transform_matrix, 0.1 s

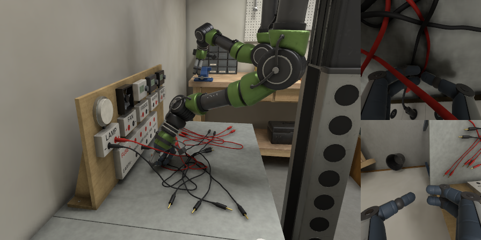R 383 -460 1054, 20 0 -98, 0 100 0, 19, tips 0 -19 129, 12 18 131, -12 18 131. L 451 108 803, 24 -20 -95, 45 89 -7, 1, tips 0 9 129, 12 -10 130, -12 -8 131. Base. Camera 225 874 1252, 18 -93 -33, -98 -18 -2
right matrix: -0.980 0.002 0.201 0.383 0.002 1.000 -0.001 -0.460 -0.201 0.000 -0.980 1.054; gripper: 0.019; thumb: 0.000 -0.019 0.129; index: 0.012 0.018 0.131; middle: -0.012 0.018 0.131
left matrix: -0.859 0.452 0.242 0.451 0.413 0.890 -0.195 0.108 -0.303 -0.068 -0.951 0.803; gripper: 0.001; thumb: 0.000 0.009 0.129; index: 0.012 -0.010 0.130; middle: -0.012 -0.008 0.131
base: 0.000 0.000 0.000

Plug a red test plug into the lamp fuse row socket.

right matrix: -0.979 0.002 0.202 0.383 0.002 1.000 -0.001 -0.460 -0.202 -0.001 -0.979 1.054; gripper: 0.020
left matrix: -0.858 0.453 0.241 0.450 0.414 0.889 -0.195 0.109 -0.302 -0.068 -0.951 0.801; gripper: 0.000; thumb: 0.000 0.004 0.129; index: 0.012 -0.006 0.131; middle: -0.012 -0.003 0.131
